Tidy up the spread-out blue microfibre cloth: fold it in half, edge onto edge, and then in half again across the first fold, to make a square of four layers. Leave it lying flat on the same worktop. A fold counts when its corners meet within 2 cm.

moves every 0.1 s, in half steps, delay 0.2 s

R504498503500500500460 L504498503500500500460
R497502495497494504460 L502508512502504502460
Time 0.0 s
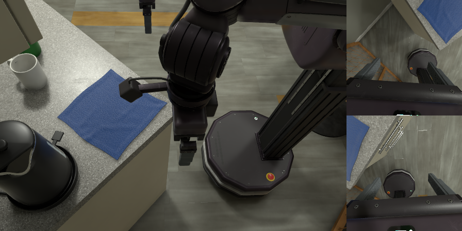C559 R486643429500600500496500600110e545556474 L509611307500600500496500600110e586536304

R488508486494486511460 L497522530501510506460
R481512479492480515460 L495534546502516511500
R474512472491476517460e489524508 L492544560504518513500
R469512467491474519460e487528506 L491550565504518515460
R467514466489474518468 L491552569504520513460e484534475
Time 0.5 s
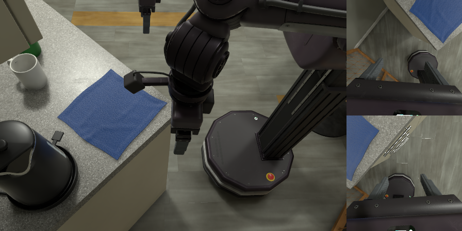C559 R482645425492600495484503599067e545557475 L507617314495600502505499600089e587539301

R467512466489472518500 L491552569506520513461e475538478
R467510464491472519500 L491552569506520513500e474532486
R467512464491474519500 L491550567504520513500
R467514466489474518500 L491552567504518515500
R469514467489474518500 L493552570504518515500
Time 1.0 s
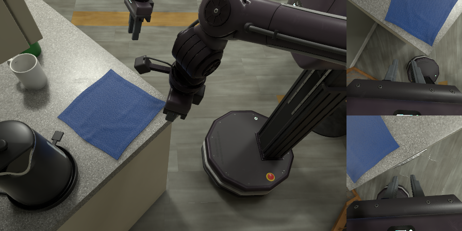C559 R473649415478596482458507590028e543562477 L504632333483598508524496597028e583547294

R469514467489474518500 L493552570504520513500
R469516467489474518500 L491552567504520513500
R471520469489474518500 L491554565504520513500
R475524470489474518500 L492556563506520513500
R476526474491474519500 L492556560506518513500
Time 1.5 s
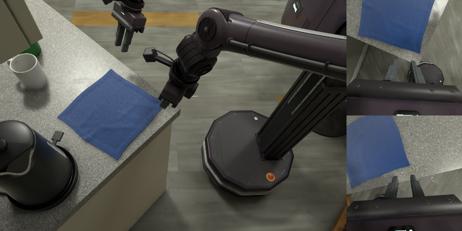C559 R463654405469589466435506576028e540568477 L501647352473595515542498591028e575551296

R481526479491476519500 L496550552504518513500
R488524484489478516500e492528499 L497542542502516512500
R495516491492484511500 L500528526503512509500
R500504498
hold
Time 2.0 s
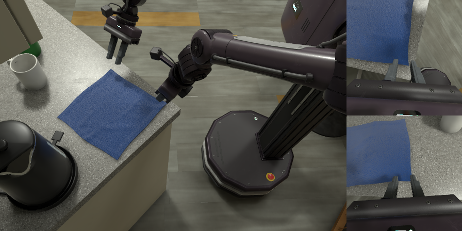C559 R457661398465579450419501558028e538576477 L499661366466591523557500582028e565557301

R504498501
hold
hold
hold
R504498503
hold
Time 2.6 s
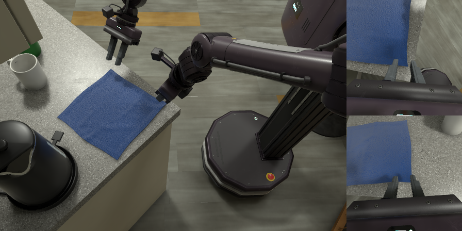C559 R457661398465579449418500557028e538577477 L499662366466591525558500582028e565558301

hold
hold
R499518496 L497518504
R495538491 L495538507
R495546491 L495546505
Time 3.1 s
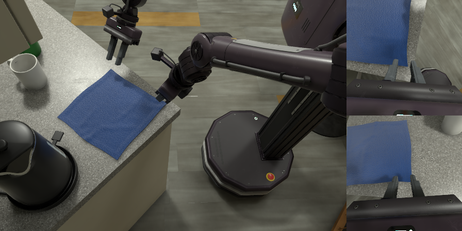C559 R457662398465579449418500557028e538577478 L498662366465591525557500582028e565558301

R497538493 L495538503
R502530498 L502530502
R506520499 L504522503
R513510496 L504510501
R517502493e500512502 L504502501
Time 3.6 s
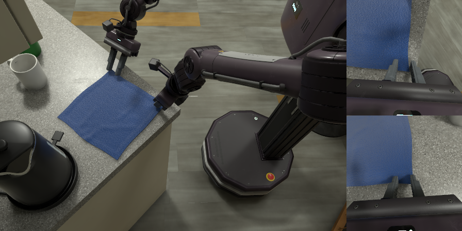C559 R456673396465579449418500557028e536584474 L497673367466591525558500582028e559563303

R513502494e498512498
Re499508496
hold
R504502501500500500490 L502500500500500500490
R504502501500500500490 L502502500500500500490
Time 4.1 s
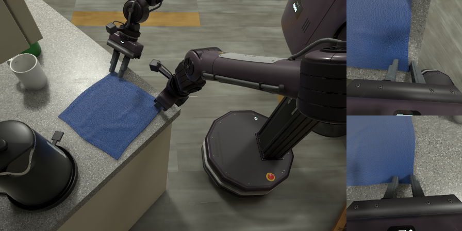C559 R458673395465579449418500557028e536586475 L497674367465591524557500582028e559564303

R504502501500500500490 L502502500500500500490
hold
R502502500502500498490 L504502501500500498490
R502502502502500498491 L504502501500500498491
R504502503500500500492 L504502501500500500493
hold
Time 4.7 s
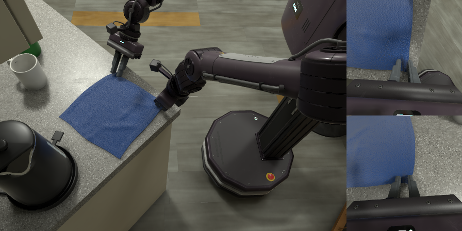C559 R458673395464579450418500558016e536586475 L497674367465590524557500582014e559564303

R504502503500500500495 L504500501500500498495
hold
R504500503 L504498503
R507480509506500501500 L507478507502500498500
R514456516510500504500 L512454516507500495500
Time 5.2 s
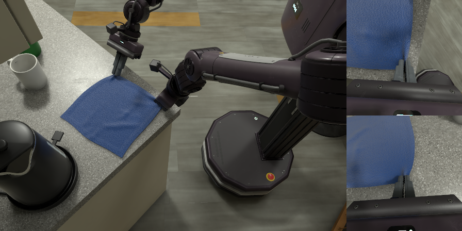C559 R458673395464578449418500558003e536586475 L497674367465591524557500582003e559564303

R524432528511502508500 L522432528509500493500
R532424540511502508500 L532424540509500493500
R535428548511502506500 L537428547507500495500
R535440548511500506500e527450533 L535440548507500495500
R522466530 L519466531
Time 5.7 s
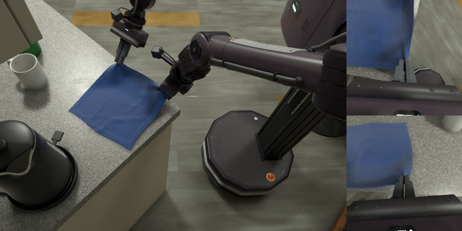C559 R462660400460580456419492558003e540576482 L501661373469590530557493582003e564559301

L507490509
L500500500502500498500
hold
hold
hold
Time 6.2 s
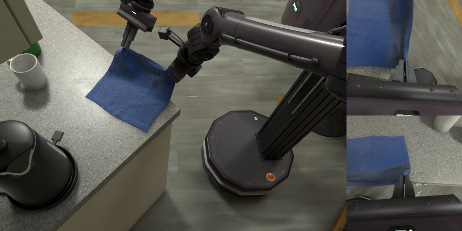C559 R467653407458582460419487557003e544569487 L506653380472590533557488581003e565555302

R504496503 L504498501
R504496503
L504500501
R502496500
hold
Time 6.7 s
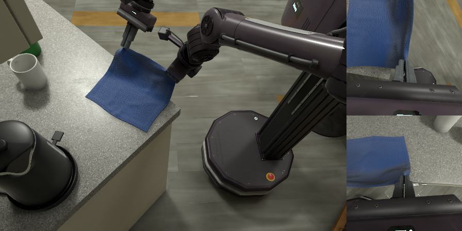C559 R467652407458581460419487557003e544569488 L506653379472590533557488581003e565555302

hold
hold
hold
R490496476505500505500 L489494480505500497500
R473492451511500508500 L476490458509498495500
R464498433513500508500 L471498441511498494500
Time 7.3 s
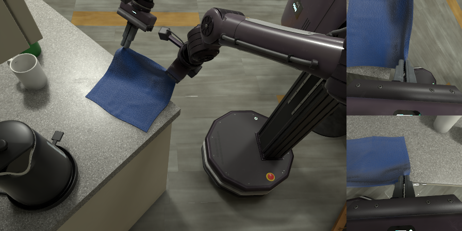C559 R467652407458582460419487557003e544569488 L506653380472590533557488581003e565555302

R461506427513498508500 L468508436511498494500
R461518429515498508500e476518395 L467520438511496492500
R462528435513498508500e483526392 L469528444509496491500
R470536447513498510500 L474534457509498493500
R478538460513500510500 L483536467511496494500
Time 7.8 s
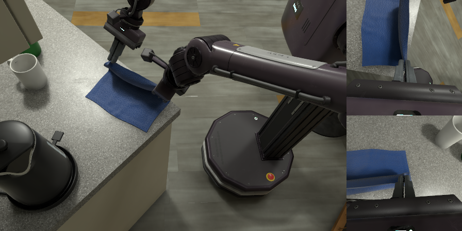C559 R457653390453583469420475554003e538570465 L497654364476588541554477581003e570561294

R484534473513500510500 L489532478511496496500
R491528482511498508500 L494526487509498495500
R499514494 L499514496
R502502502
hold
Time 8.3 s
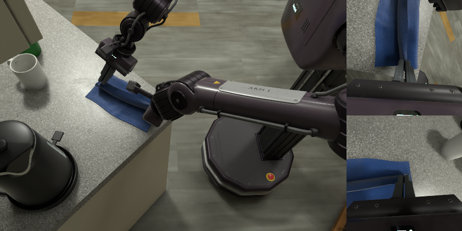C559 R450664378447582478421463549003e536579445 L492664355480585549550466580003e569568291

hold
hold
hold
R502500500
R502502502 L502498502
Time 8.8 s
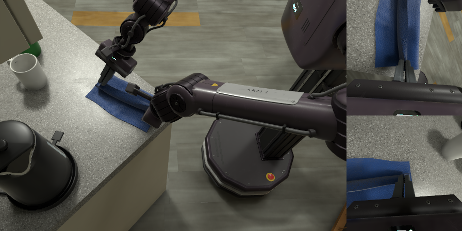C559 R450664378447582478421463549003e536579445 L492664355480585549550466580003e568569291

L502498502
hold
hold
R504498503500500500533 L502498500500500500533
hold
R502498502
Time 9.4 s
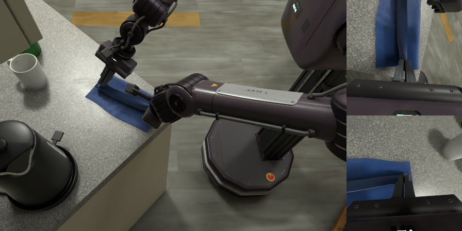C559 R450665378447582478421463549003e536580444 L492664355480585549550466579003e568569291

hold
hold
hold
hold
hold
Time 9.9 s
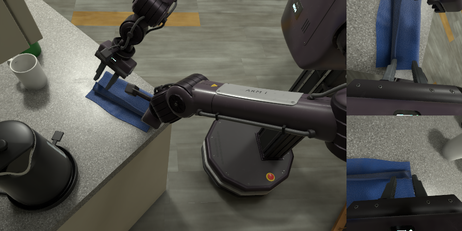C559 R450665378447582478421463549036e536580444 L492664355481585549550466579036e568569291

R504496503 L504496503
R504486503494502499500 L504482499
R503472505485502495500 L505464493
R501454506475502492500 L509450479
R499446506469502489500 L512442461
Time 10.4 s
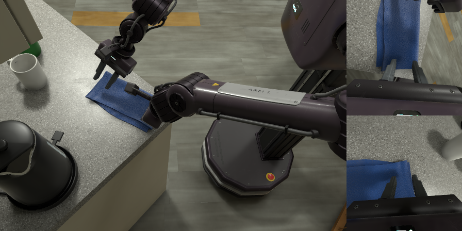C559 R450663378448582476421465551036e536579445 L492662354481585549550466579036e569568291

R497468508466504486500 L518444440
R494498509466504486500 L525448423
R495522507469504489500 L526454415
R497528506473502492500 L523458419
R501518504483502495500 L519462432
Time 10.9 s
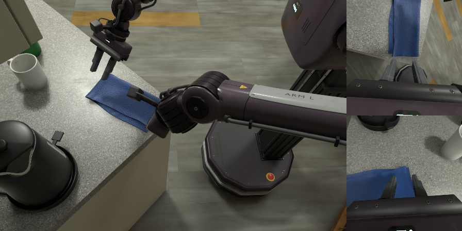C559 R448656380456577453421491560036e535581459 L497647339480585549550466579036e581564285

L516464450
L510478473
hold
L502498502
hold
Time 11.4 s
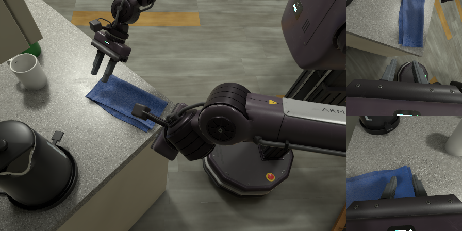C559 R448660380458573446421500562036e534587464 L500639324480585549550466579036e591563280

hold
R504498503
hold
R503496505
L504498503
hold
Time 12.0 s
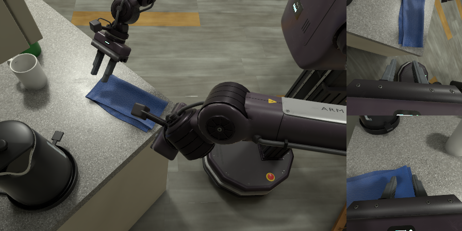C559 R448660380458573446421500562036e534587464 L500639325481585549550466579036e591563281

hold
R503522494500498500500
R500546488
R500552490
R501544496
R504534503
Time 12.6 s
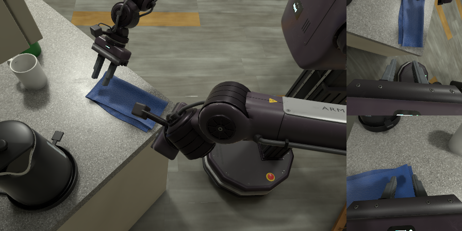C559 R448665378458573446421500561036e534590462 L500639325480585549550466579036e591563281

R504522503
R504510503
hold
R504508503500498498500
R504506503500498498490
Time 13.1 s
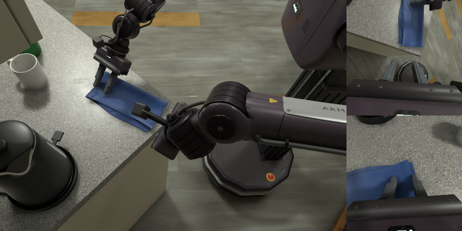C559 R448672378458573446421499561036e534595460 L501639325480585549550466579036e591563281

R504506503500500498490
R504506503502500498490
hold
R504506503500500500490
R503506505500500500490
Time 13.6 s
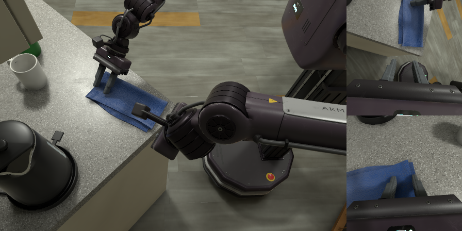C559 R448672378459573445420500560032e534596459 L500639325480585549550466579036e591563281

R505506505500500498490
R505506505502502498492
R503506505502502498494
R506506503
R506506503
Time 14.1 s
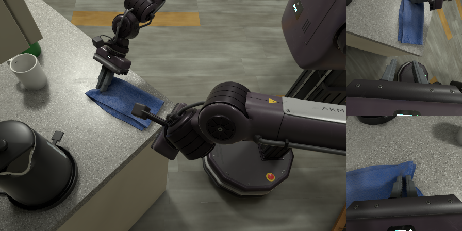C559 R447672378458573445420500561009e534596460 L500639325480585549550466579036e591563281

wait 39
R506504501502500500500
R512486498505500507500e498480498
R521464493510498516500
R535442485513500520500
R546430479515500523500
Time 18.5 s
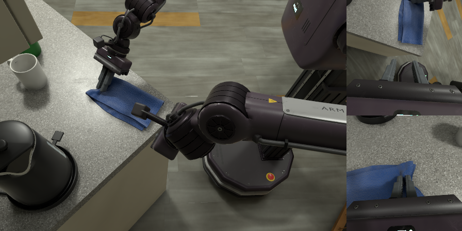C559 R448671377457573447421497561007e534593460 L500639325481585549550466579036e591563281

R553432474512500524500
R551448476511500522500
R531470487508500511500
Re500490486
hold
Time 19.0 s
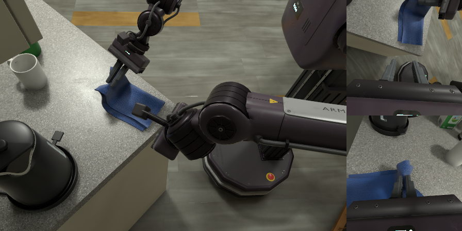C559 R460655371442568455424473559007e535580464 L501639325480585549550466579036e591563281

R502500502
hold
hold
hold
hold
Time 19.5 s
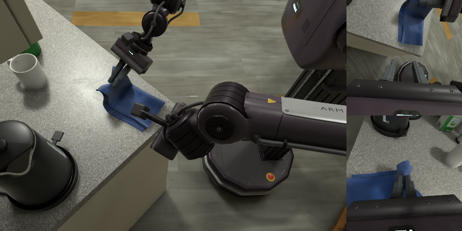C559 R461654370441568456424472558007e536578463 L500639325481585549550466579036e591563281

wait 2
R504498501
R515496494503500507500
R533492483509502518500
R551494474514502525500
R562504466516502529500e502490448
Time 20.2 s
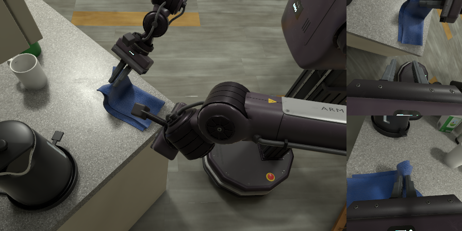C559 R462654370440567456424470558007e536578463 L500639325481585549550466579036e591563281

R562520466517504531500
R558534469517504531500
R544538477518502529500
R529530486516502527500
R517520495511502520500
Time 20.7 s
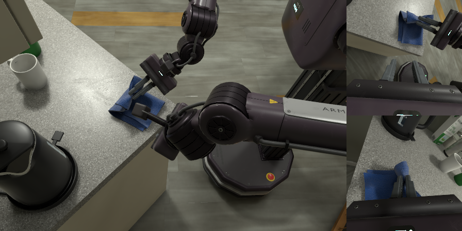C559 R477658361422554467438443553007e536578449 L501639325480585549550466579036e591563281

R508508499505502509500
hold
hold
hold
hold
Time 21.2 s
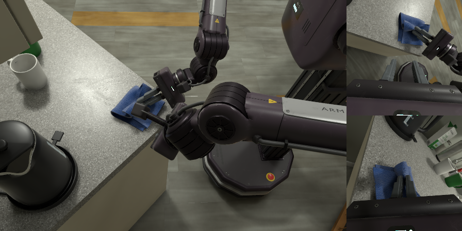C559 R481663358415545473448430549007e537583440 L500639325481585549550466579036e591563281

hold
R502498502
hold
hold
R502498502500500500529
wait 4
